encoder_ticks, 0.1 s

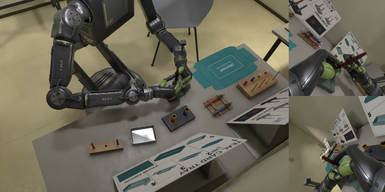R joints 36 50 -58 104 -5 10 151, 489 -56 873, -3 100 0, 100 3 0, 7, tips 16 35 125, 26 56 125, 10 57 125, -10 43 56, -22 42 51. L joints 14 14 -28 95 88 -28 23, 491 -45 819, -2 -100 0, -100 2 -1, 4, tips 15 -37 124, 23 -56 126, 5 -57 126, -10 -43 56, -22 -41 51. Torso joints 306. Base. Camera 714 -633 1640, -31 45 -84, 80 60 3
2457,2616,1385,3234,1987,2159,3764,7,16,35,125,26,56,125,10,57,125,-10,43,56,-22,42,51,2208,2207,1731,3129,3053,1735,2310,4,15,-37,124,23,-56,126,5,-57,126,-10,-43,56,-22,-41,51,306,0,0,2048

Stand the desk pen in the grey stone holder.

2464,2617,1379,3230,1987,2166,3767,0,22,71,107,20,38,116,6,42,117,-10,43,56,-22,42,51,2209,2207,1732,3126,3058,1731,2306,0,20,-73,105,20,-37,117,5,-39,116,-10,-43,56,-21,-40,52,306,0,0,2048
